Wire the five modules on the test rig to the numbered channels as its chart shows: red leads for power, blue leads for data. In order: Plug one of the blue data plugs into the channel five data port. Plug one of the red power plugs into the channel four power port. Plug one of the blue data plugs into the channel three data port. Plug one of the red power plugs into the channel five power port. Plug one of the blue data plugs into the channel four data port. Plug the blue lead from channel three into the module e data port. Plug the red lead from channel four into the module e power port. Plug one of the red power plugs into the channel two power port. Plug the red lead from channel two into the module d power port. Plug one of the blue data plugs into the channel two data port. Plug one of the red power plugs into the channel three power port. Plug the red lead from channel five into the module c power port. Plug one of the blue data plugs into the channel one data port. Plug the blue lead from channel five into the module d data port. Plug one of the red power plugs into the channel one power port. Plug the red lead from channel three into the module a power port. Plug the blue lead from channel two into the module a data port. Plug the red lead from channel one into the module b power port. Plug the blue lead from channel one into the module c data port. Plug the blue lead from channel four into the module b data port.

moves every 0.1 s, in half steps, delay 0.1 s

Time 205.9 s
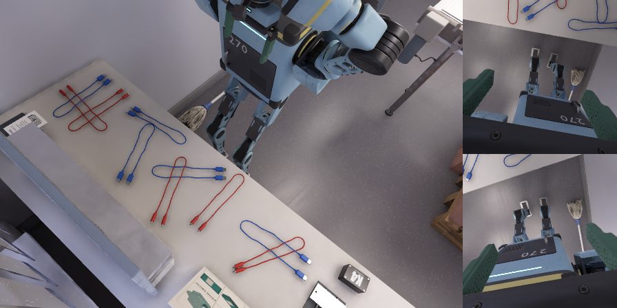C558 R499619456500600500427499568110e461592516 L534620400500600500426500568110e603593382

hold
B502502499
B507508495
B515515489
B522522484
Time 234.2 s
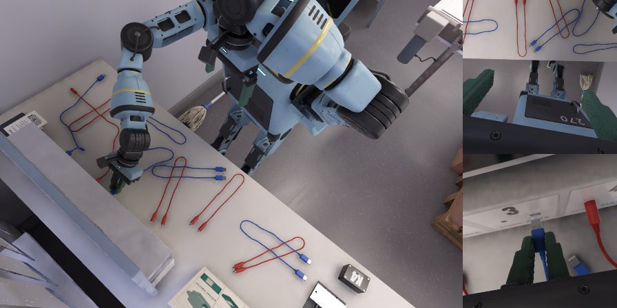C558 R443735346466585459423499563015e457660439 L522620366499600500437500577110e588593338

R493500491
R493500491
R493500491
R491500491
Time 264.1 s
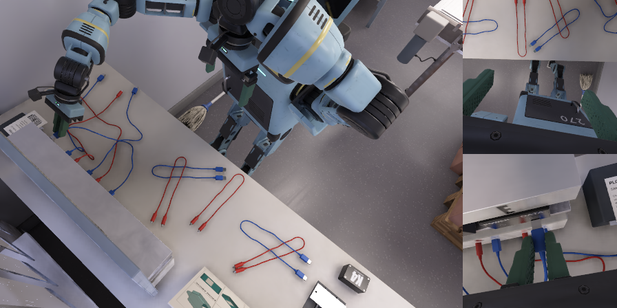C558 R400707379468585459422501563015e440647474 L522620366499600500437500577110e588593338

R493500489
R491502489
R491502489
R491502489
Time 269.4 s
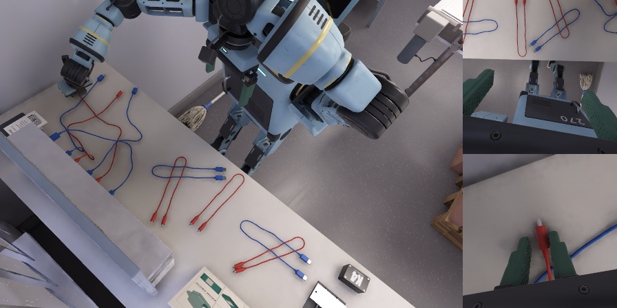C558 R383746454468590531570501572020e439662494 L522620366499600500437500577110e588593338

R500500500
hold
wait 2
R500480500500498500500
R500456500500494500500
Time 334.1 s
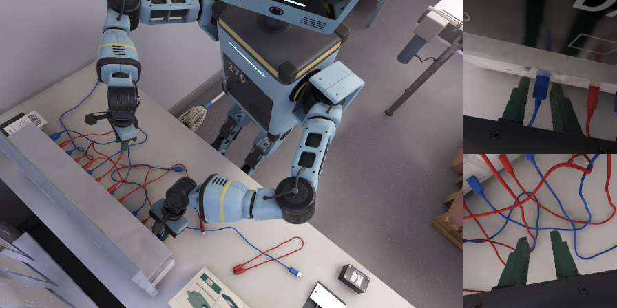C558 R445713381481598491455500589027e444644462 L483735305468586461423500564027e571660315

R449514603497570510500 L520468520
R447514605499572510500 L546454525500502500500
R449514605501572510500 L570450521500504500500
R449512605501572510500e490500557 L596462506500508500500
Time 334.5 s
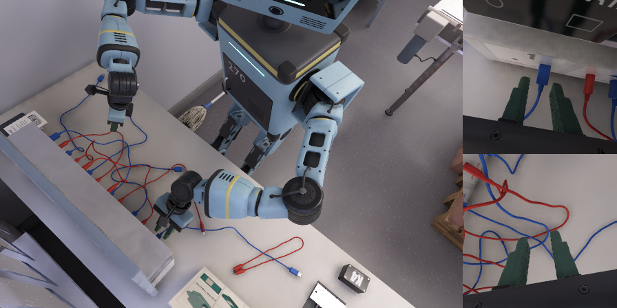C558 R434716403471596501505500600027e440644477 L490727309468586461423500564027e581655312

R449514607503574508500e494498556 L613476491500510498500
R449514607505574509500 L624484484500510498500
R449512605505572509500 L622484482500512500500
R449518607507572507500 L624490482500512500500
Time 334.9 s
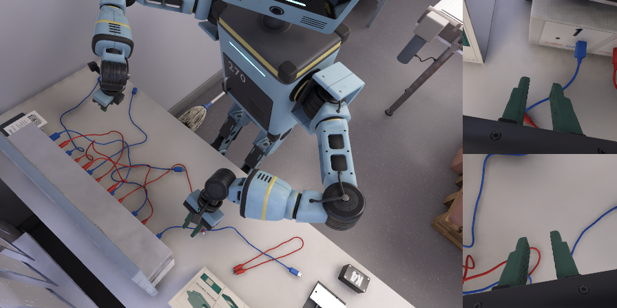C558 R423719426470593520557501582027e439645489 L514721308465586463428500570027e609652310

R449514605507572507500 L622484484500512500500
R449514605510572505500 L622484482500512500500
R449514607510572505500e500510536 L620486482500512500500
R449512605510572503500e503508534 L614486483500510498500
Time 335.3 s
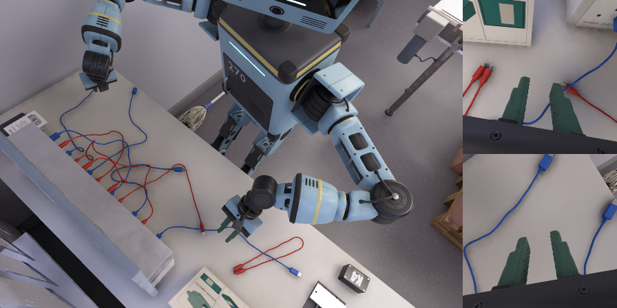C558 R412723449483590539591500541027e439648499 L541719304461586467435500576027e641656319

R450514601510570503500 L604488486500510498500
R455522592508566501500 L578488488500510500500
R464536577508560499500 L549496493500508500500
R477540544504542500500 L522498496
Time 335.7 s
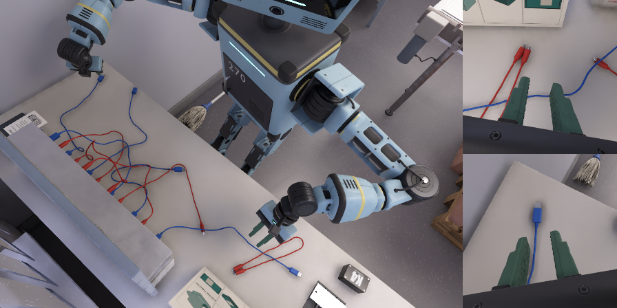C558 R402727470505587548600500491027e439652503 L561716302459586470441500581027e659659333

R493538513502524500500 L506500497500502500500
R500524500500510500500
R500508498
hold
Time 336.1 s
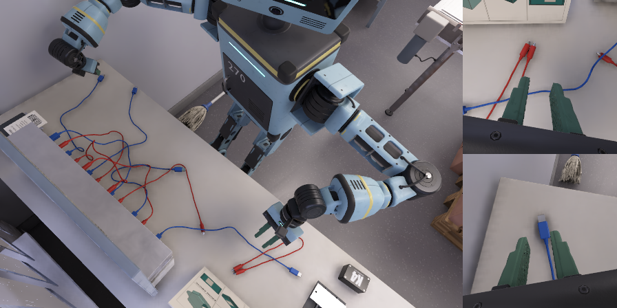C558 R401733473513587548597500474027e439656501 L562716301458586470442500582027e660659334

hold
R503516506500500500500
R507532515500502500497
R508544517
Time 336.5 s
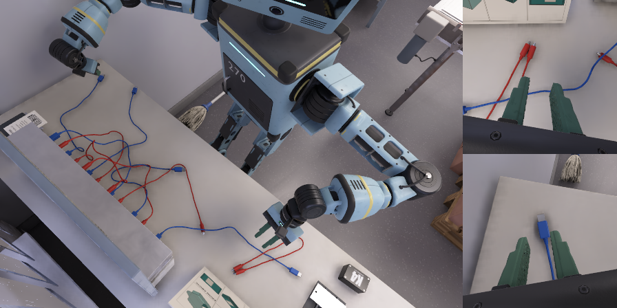C558 R401735474513587548597500474027e439657502 L562716301459586470442500582027e660659333

R509546515
R505542509
R502532502
R500518498
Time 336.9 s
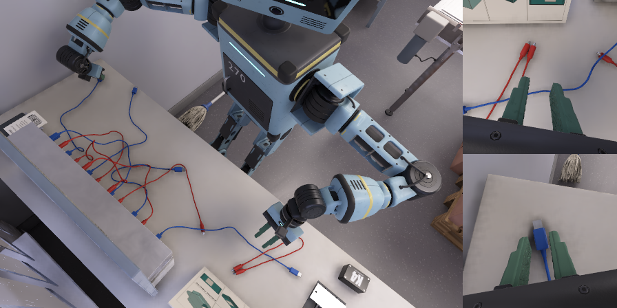C558 R402744477513587548596500474024e439661501 L562716301459586470442500582027e660659334

R500506500
hold
R500500500500500502476
R500500500
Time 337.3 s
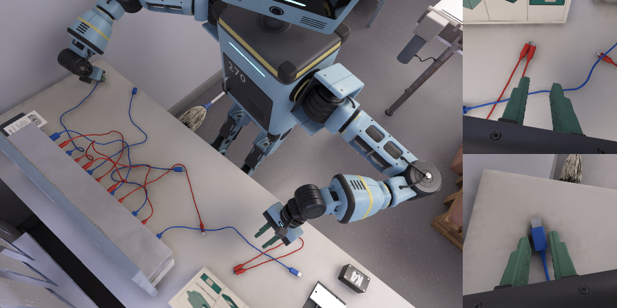C558 R403746477513587548597500474023e439661501 L562716301459586470442500582027e660659334

hold
hold
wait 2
R500480500500496500500
R500458496500488500500
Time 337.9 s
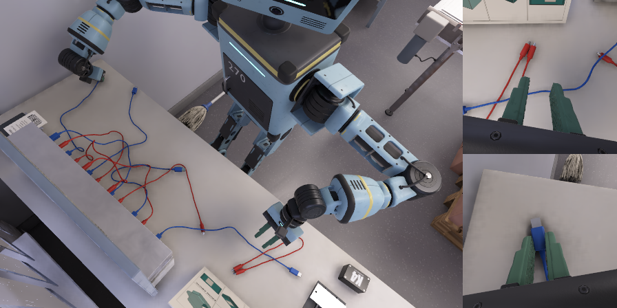C558 R403746477513587548597500474015e439660502 L562716301459586470442500582027e660659333

R506438477500472500500e499460506
R513434453502456498500 L502500500e500508500
R520442422502440498500
R526456400502430500500
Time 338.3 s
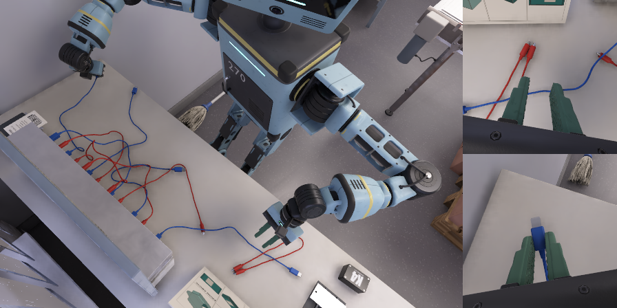C558 R404733470500587550600500499015e439653502 L563716301459586470442500582027e660660334

R527458388500426500500
R529462388500424500500
R529464390500424500500e501468448
R529464388500424500500
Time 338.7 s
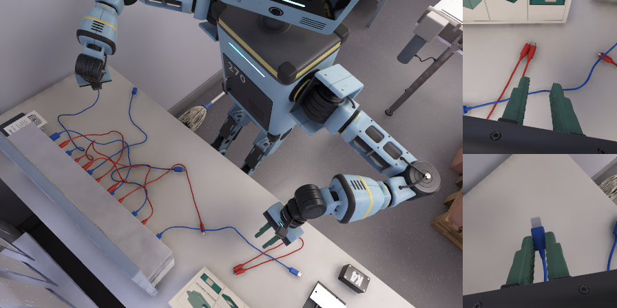C558 R410724446473587543585500553015e438647491 L562716301459586470442500582027e660660334

R529462388500424500500
R529462388500424500500
R529462390500424500500
R529462388500424500500
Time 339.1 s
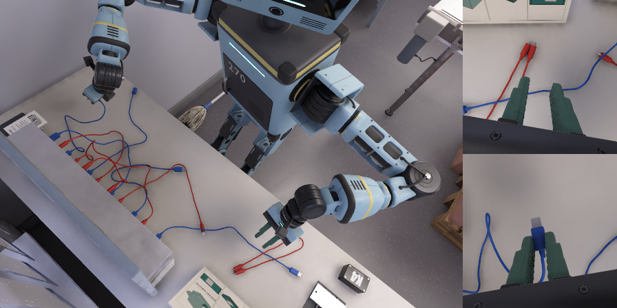C558 R417716423455586522543500590015e440641481 L563716301459586470442500582027e660660334

R529462388500424500500
R529464390500424500500e509480469
R529462388500422498500e511480469
R527462388500422498500e511484467
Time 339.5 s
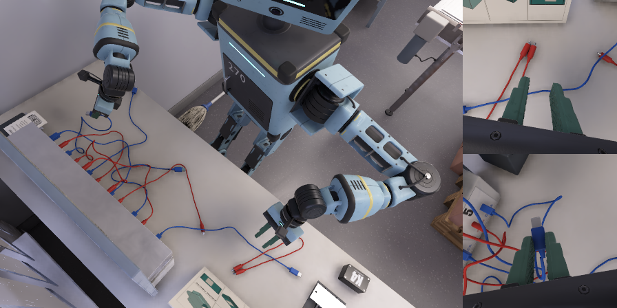C558 R423708398450586494487500599015e442637473 L563716301459586470442500582027e660660334

R527466390500424500500
R523474394500426500500
R508496404498438500500
R490520421498452500500
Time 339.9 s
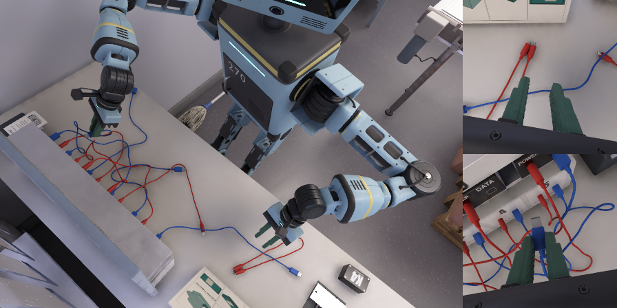C558 R428701375461587469437499577015e444638465 L563716301459586470442500582027e660660334

R481532448498470500500
R481530470500484500500
R487520487500494500500
hold
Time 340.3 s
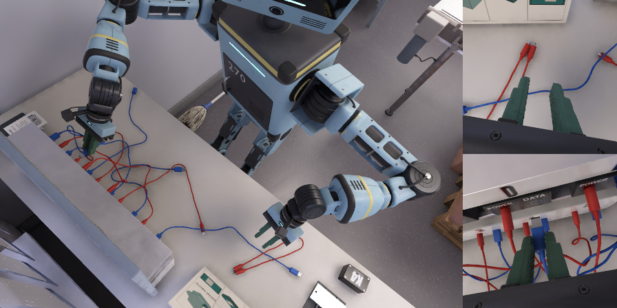C558 R425707365468587462422500563015e445643460 L562716301459586470442500582027e660660334

hold
R500502502500500500500
hold
hold
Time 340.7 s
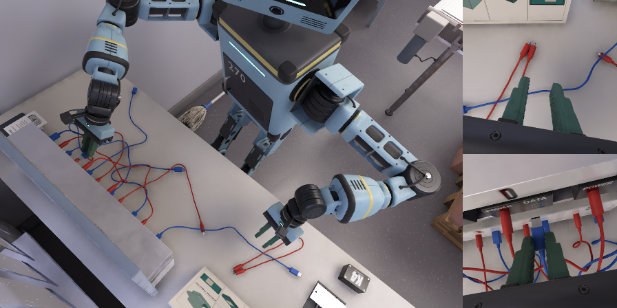C558 R425708364468587461422500563015e444644460 L563716301459586470442500582027e660660334

hold
hold
hold
hold
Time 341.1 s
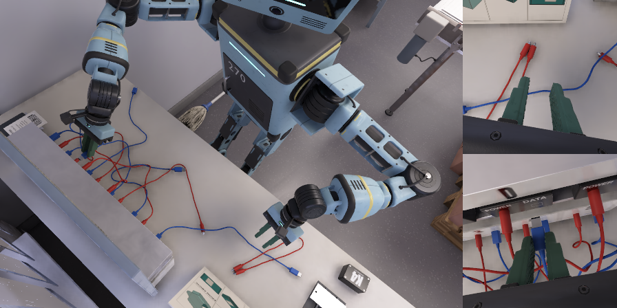C558 R425708365468587461422500563015e444644460 L563716301459586470442500582027e660660334

R498498500
R494498497
R490496495
R490496495498498500500
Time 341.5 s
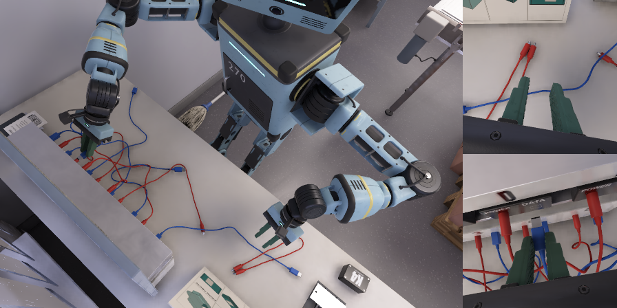C558 R423708364468587461422500563015e445644460 L563716301459586470442500582027e660660334

R490496495
R490498495
R493500493
R493500491
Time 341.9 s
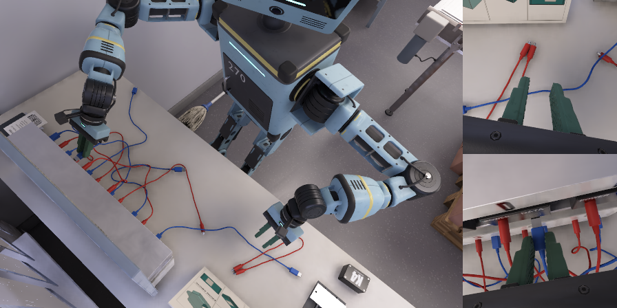C558 R421707363469586460422500562015e445644459 L562716301459586470442500582027e660660334

R493500491
R495500491
R493502489
R491502489
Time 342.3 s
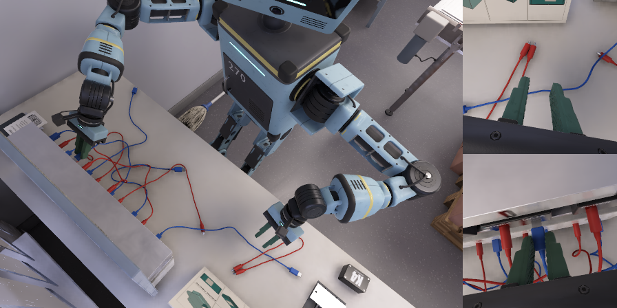C558 R420707361469586461422500562015e445645457 L563716302459586470442500582027e660660334

R489502487
R489502487500500500500
R487502485
R484504482
